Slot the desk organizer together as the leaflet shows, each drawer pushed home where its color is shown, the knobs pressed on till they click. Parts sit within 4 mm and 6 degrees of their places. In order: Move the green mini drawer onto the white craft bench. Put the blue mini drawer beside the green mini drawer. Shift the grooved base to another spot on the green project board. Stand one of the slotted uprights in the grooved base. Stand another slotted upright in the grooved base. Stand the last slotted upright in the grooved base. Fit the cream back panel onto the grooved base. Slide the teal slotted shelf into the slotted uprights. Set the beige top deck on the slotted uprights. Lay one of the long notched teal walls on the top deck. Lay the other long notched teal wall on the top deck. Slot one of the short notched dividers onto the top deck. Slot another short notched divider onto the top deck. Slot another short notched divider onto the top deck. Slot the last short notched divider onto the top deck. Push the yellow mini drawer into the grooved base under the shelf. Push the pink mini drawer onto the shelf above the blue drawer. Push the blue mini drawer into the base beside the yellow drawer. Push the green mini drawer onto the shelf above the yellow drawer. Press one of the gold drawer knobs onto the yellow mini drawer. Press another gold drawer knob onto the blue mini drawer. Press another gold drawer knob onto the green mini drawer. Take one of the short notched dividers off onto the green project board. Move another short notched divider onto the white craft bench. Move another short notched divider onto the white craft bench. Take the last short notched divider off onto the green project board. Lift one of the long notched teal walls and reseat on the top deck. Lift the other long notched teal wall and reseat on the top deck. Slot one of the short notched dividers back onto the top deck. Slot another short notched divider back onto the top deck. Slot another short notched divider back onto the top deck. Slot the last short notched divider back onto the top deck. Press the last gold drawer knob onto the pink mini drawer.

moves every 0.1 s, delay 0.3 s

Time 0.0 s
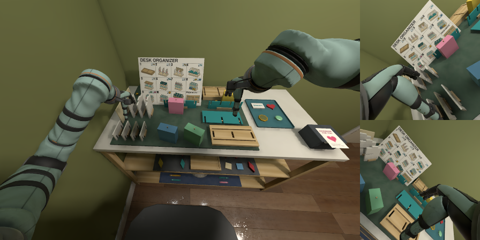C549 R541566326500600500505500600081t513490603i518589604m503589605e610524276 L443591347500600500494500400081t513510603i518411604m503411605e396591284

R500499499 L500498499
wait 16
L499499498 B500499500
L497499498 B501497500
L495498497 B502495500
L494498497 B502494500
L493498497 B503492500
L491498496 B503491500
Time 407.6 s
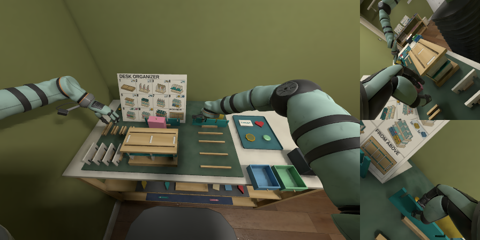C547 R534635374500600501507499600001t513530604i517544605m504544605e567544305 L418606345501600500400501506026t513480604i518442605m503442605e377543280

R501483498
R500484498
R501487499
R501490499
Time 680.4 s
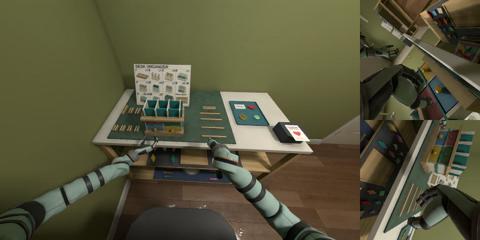C546 R549630329564565541439511578036t513515604i518563605m503563605e584622245 L457640349511494599401499511036t512485605i518437605m503437605e388606257

R540498487492514508500e500502490
R540498487492514508500
R542498486493513508500
R544499485493513509500
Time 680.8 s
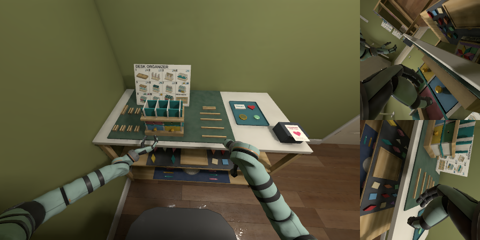C546 R566630323562576519453516587036t513515604i518563605m503563605e583623239 L457640349511494599401499511036t512485605i518437605m503437605e388606257

R546498485494513510500
R548498485496513510500
R550497484497512510500
R552496483498512510500
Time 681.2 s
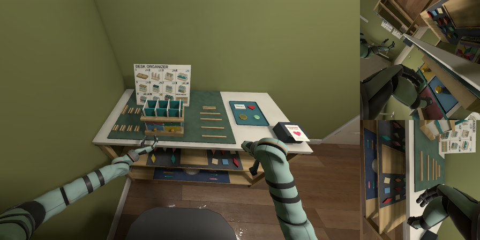C546 R584630316552586499468520592036t513515604i518563605m503563605e584624235 L457640349511494599401499511036t512485605i518437605m503437605e388606257

R554497482500511510500
R554496480502510510500
R552495477503509509500
R549495475505509508500e511493482
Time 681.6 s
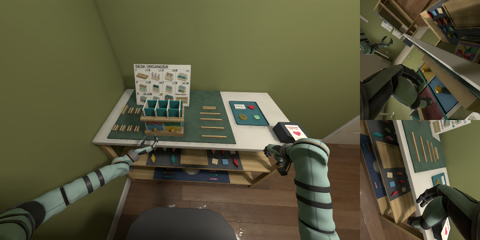C546 R606629308536593488481519596036t513515604i518563605m503563605e589622231 L457640349511494599401499511036t512485605i518437605m503437605e388606257

R548495474507508507500e507495483
R548495474507507506500e507495484
R549494473508506505500e508494487
R549492473510505504500e508493489
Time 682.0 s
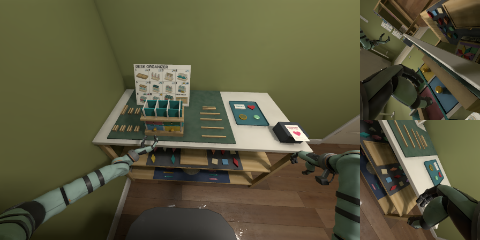C546 R627628298520597491492511599036t513515604i518563605m503563605e596618223 L457640349511494599401499511036t512485605i518437605m503437605e388606258

R548491473511504503500e508493492
R548490474512504502500e509493495
R547489475513503501500e511492498
R544489477513502500500e512490501
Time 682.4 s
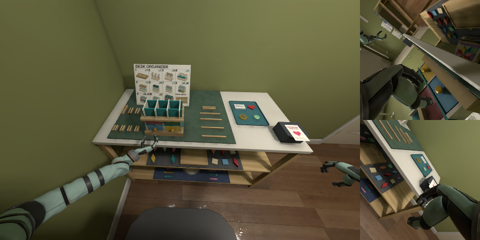C546 R649626286512599504500496600036t513515604i518563605m503563605e600615217 L457640349511494599401499511036t512485605i518437605m503437605e388606258

R538490482511502500500e512490503
R531492486509502500500e511490505
R520495491506501499500
R511496495503500499500
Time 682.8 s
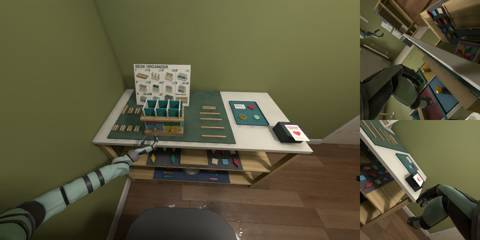C546 R669621276510597523504477597036t513515604i518563605m503563605e604611216 L457639349511494599401499511036t512485605i518437605m503437605e388607258

R504497498
hold
R499498499500501499500
hold
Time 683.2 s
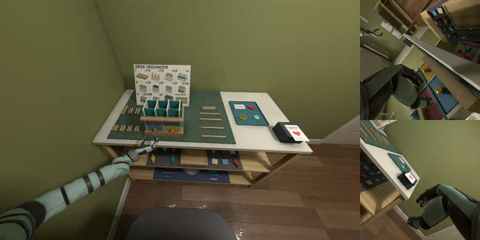C546 R677620273510595531505469595036t513515604i518563605m503563605e608607217 L457640349511494599401499511036t512485605i518437605m503437605e388607258

R499499499500500500500
hold
hold
B500498504
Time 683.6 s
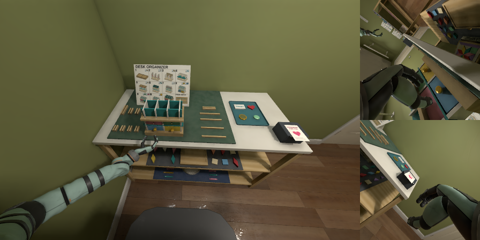C546 R677620273511595531506469595036t513515604i518563605m503563605e608608217 L457640349511494599401499511036t512485605i518437605m503437605e388607258

B500495510
B499492518
B499488525
R501499499 B499484532
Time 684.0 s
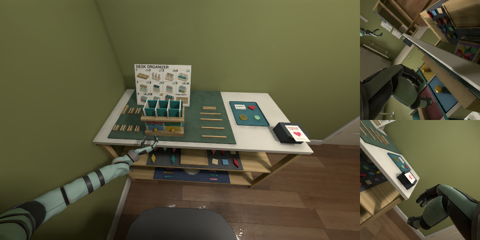C546 R677620273511595531505469595036t513515604i518563605m503563605e609607217 L457640349511494599401499511036t512485605i518437605m503437605e388607258

B498481540
B498478546
B499475552
B499473558
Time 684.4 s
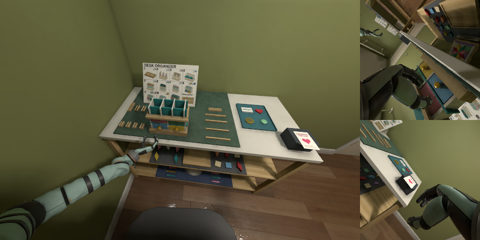C546 R677620273511595531505469595036t513515604i518563605m503563605e608607216 L457640349511494599401499511036t512485605i518437605m503437605e388607260

B499471563
B498468567
B498466571
B499464575
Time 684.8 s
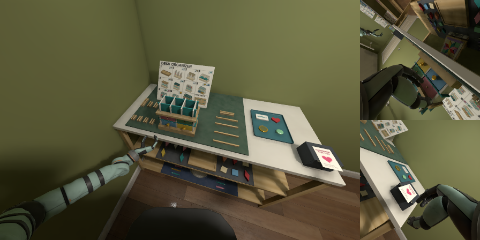C546 R677620273511595531505469595036t513515604i518563605m503563605e607607215 L457640349511494599401499511036t512485605i518437605m503437605e387607261

B499463578
B499462580
B499461581
B499461582
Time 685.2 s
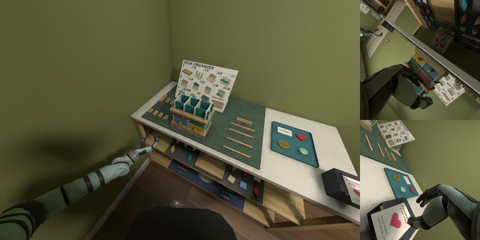C546 R677620273511595531505469595036t513515604i518563605m503563605e607607215 L457640349511494599401499511036t512485605i518437605m503437605e387607262

B499461583
B498461582
B498461580
B499462579
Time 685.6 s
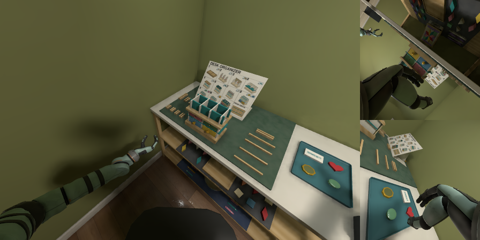C546 R677620273510595531505469595036t513515604i518563605m503563605e606607214 L457640349511494599401499511036t512485605i518437605m503437605e387607262

B499464577
B499466573
B499467568
B499469564
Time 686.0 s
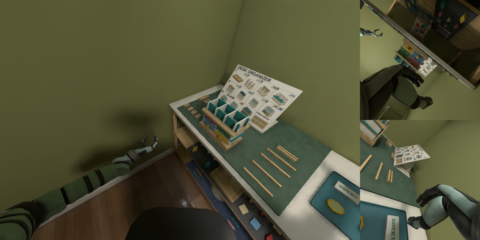C546 R677620273510595531505469595036t513515604i518563605m503563605e609607218 L457640349511494599401499511036t512485605i518437605m503437605e388607258

B498472560
B498474554
B499477548
B499480542
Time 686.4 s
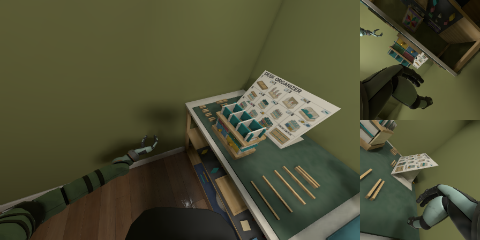C546 R677620273510595531506469595036t513515604i518563605m503563605e607607215 L457640349511494599401499511036t512485605i518437605m503437605e387606261

B499483535
B499487528
B499490521
B499494514
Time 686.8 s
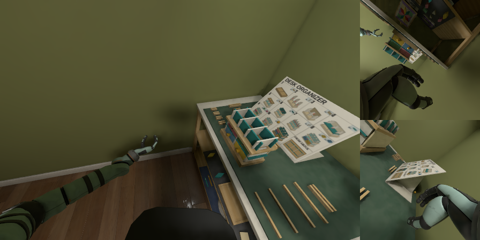C546 R677620273510595531505469595036t513515604i518563605m503563605e607607216 L457640349511494599401499511036t512485605i518437605m503437605e387606259

B500497506
hold
hold
hold
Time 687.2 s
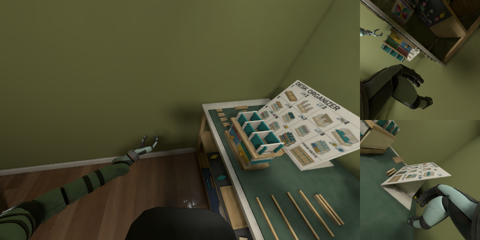C546 R677620273510595531506469595036t513515604i518563605m503563605e608607217 L457640349511494599401499511036t512485605i518437605m503437605e387606258

hold
hold
Re503494486
Re507486470
Re509480464
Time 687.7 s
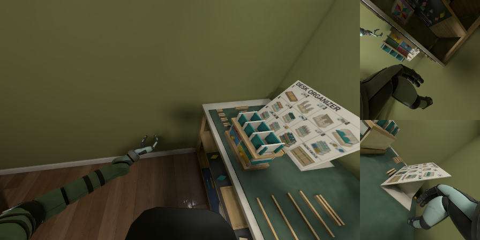C546 R677620273510595531505469595036t513515604i518563605m503563605e609607217 L457640349511494599401499511036t512485605i518437605m503437605e388607258

Re511476465
Re511472469
R499498499e509473476
Re505484487
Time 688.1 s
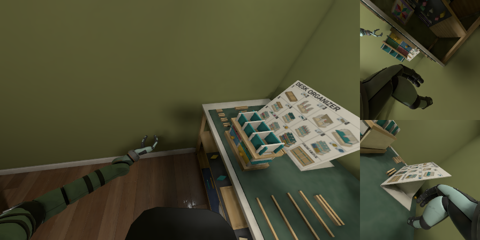C546 R677620273511595530505469595036t513515604i518563605m503563605e611602207 L457640349511494599401499511036t512485605i518437605m503437605e388607258

hold
hold
hold
hold
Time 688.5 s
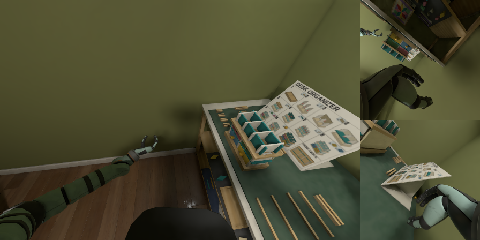C546 R677620273511595530505469595036t513515604i518563605m503563605e615592197 L457640349511494599401499511036t512485605i518437605m503437605e388607258

B501495500
B503483500
B505471500
B506467500
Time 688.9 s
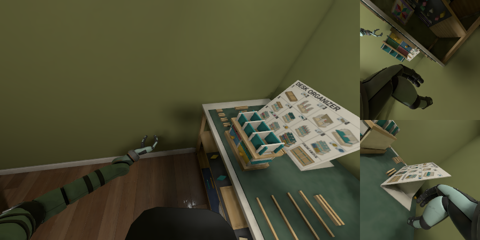C546 R677620273511595531505469595036t513515604i518563605m503563605e615592197 L457640349511494599401499511036t512485605i518437605m503437605e388607258

B504474500
B502488500
hold
hold
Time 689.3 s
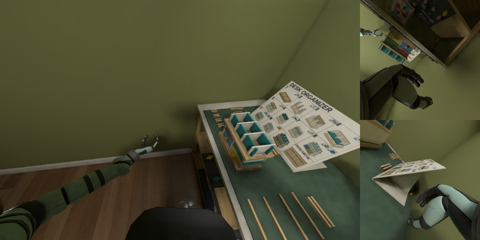C546 R678620273511595531506469595036t513515604i518563605m503563605e616592197 L458640349511494599401499511036t512485605i518437605m503437605e389607258

hold
hold
hold
hold
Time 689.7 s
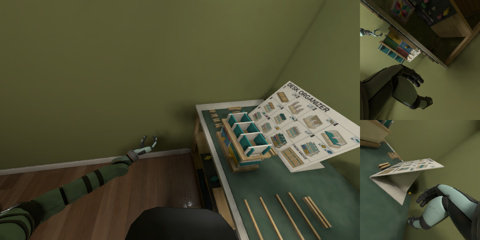C546 R677619273511595531505469595036t513515604i518563605m503563605e616592196 L457640349510494599401499510036t512485605i518437605m503437605e389606258

hold
hold
hold
hold
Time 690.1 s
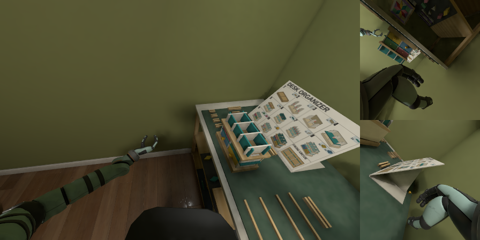C546 R677621273510595531506469595036t513515604i518563605m503563605e613592197 L457640349511494599401499511036t512485605i518437605m503437605e387607258

L501500500
Re501502500 L501503500e503508496
R500498500e502503499 L500506499e503514493
Re502504498 L498507499e502515494
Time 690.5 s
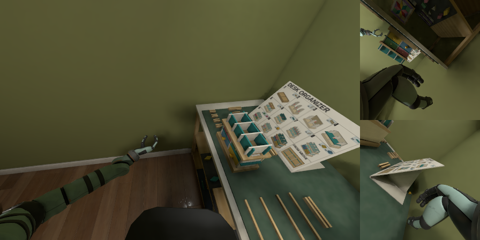C546 R677620273511595531505469595036t513515604i518563605m503563605e615592197 L457640349511494599401499511036t512485605i518437605m503437605e388607258

R498496499e502505498 L498509500e502516495
Re502506498 L499512500e502518496
Re503507498 L499513500e501520496
R500497500e503507498 L500515499e501521496
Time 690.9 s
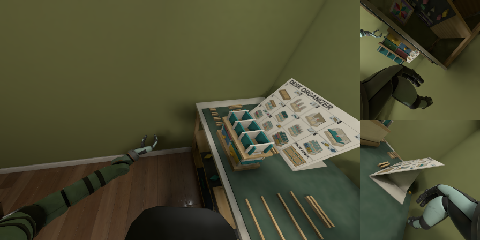C547 R677616272510595531505469595036t513515604i518563605m503563605e615590195 L457640347511494599401499511036t512485605i518437605m503437605e389608255

Re503507499 L500517499500500500500e501523496
R499497499e503508498 L499518500e501524497
Re503509499 L499519500e501525497
Re503509500 L499519499e501525497
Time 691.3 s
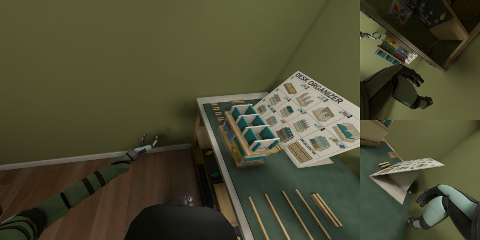C549 R677608269511595530505469595036t513515604i518563605m503563605e616585191 L457639344511494599401499511036t512485605i518437605m503437605e389608249

Re502508500 L499520499e501525497
Re502508500 L499520500e501525497
Re502509501 L499520499e501525498
Re502509501 L499519499e501525498
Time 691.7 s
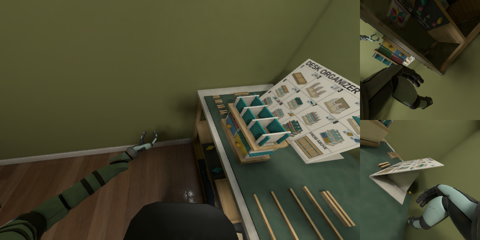C551 R677598263510595530505469595036t513515604i518563605m503563605e617578185 L457638339511494599401499510036t512485605i518437605m503437605e390609243

R499498499e501508502 L500519499e501525498
Re501509502 L499518499e500525498
Re501509503 L499517499e499525497
R499498499e501509503 L499514500e500523498
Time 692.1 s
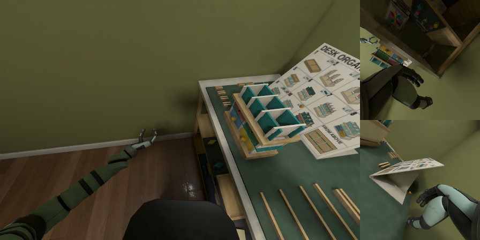C554 R676586258510595530505469595036t513515604i518563605m503563605e618570180 L456636333510494599401499510036t512485605i518437605m503437605e390608236

Re501507503 L500512500e500520498
Re500506503 L499511499e501517498
R499499499e500506503 L499510498e501515498
Re500504503 L499507499e501512499
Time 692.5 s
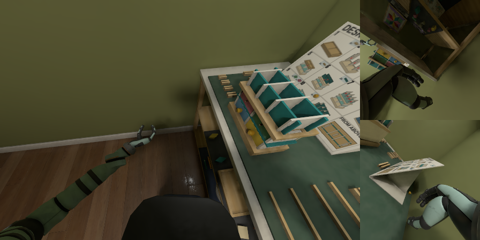C557 R676575251510595531505469595036t513515604i518563605m503563605e618562174 L456632326510494599401499510036t512485605i518437605m503437605e389607228

R499500499 L500505500e502510499
R499500499 L500503500e503507499
hold
L499499499
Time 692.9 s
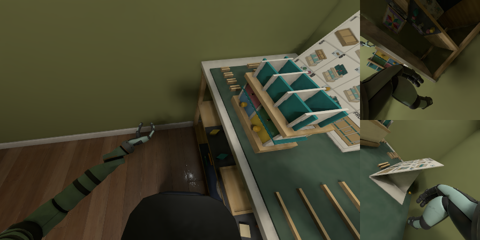C558 R676568248510595531505469595036t513515604i518563605m503563605e618558172 L455630322510494599401499510036t512485605i518437605m503437605e389607223

hold
L499500499
hold
hold
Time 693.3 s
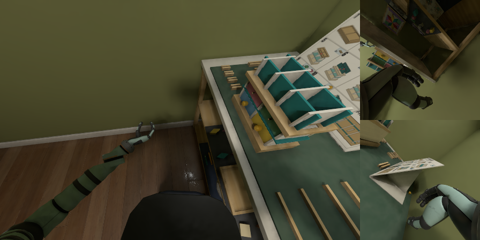C559 R676567247510595531505469595036t513515604i518563605m503563605e618557171 L455629322510494599401499510036t512485605i518437605m503437605e390608222

R500499501
R501500504
R502503507
R504505510
R506507514
R507509518
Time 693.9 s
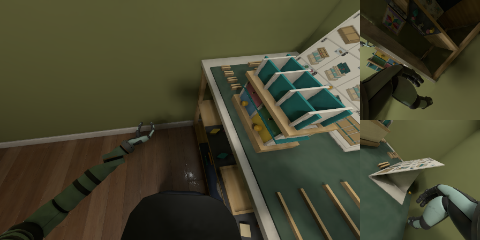C559 R676567248510595531505469595036t513515604i518563605m503563605e618557172 L455629322510494599401499510036t512485605i518437605m503437605e390608223

R507510520
R507511521
R508511521
R508510521
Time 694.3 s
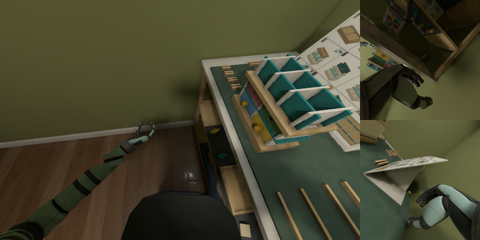C559 R679571255510595531505469595036t513515604i518563605m503563605e621559177 L455629322510494599401499510036t512485605i518437605m503437605e390608223

R507509522
R506508522
R504508523
R502508524
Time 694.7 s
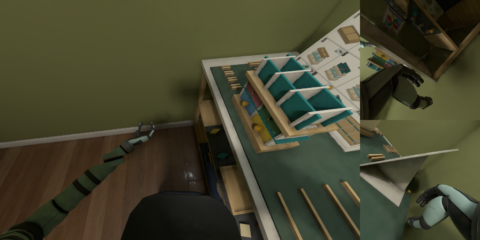C559 R683577264510595531505469595036t513515604i518563605m503563605e625560186 L455629322510494599401499510036t512485605i518437605m503437605e390608222

R500507524
R499506524
R499506525
R499507526
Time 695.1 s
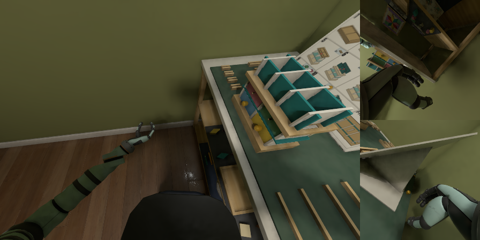C559 R686582275510595530505469595036t513515604i518563605m503563605e627561195 L455629322510494599401499510036t512485605i518437605m503437605e390608222

R498506525
R498506523
R499505519
R500503515
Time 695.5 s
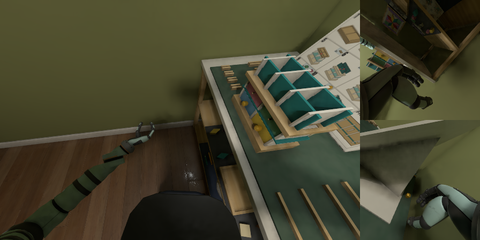C559 R686585285510595530505469595036t513515604i518563605m503563605e629562203 L455629322510494599401499510036t512485605i518437605m503437605e390608222

R499501511
R499500507
R499499503
hold
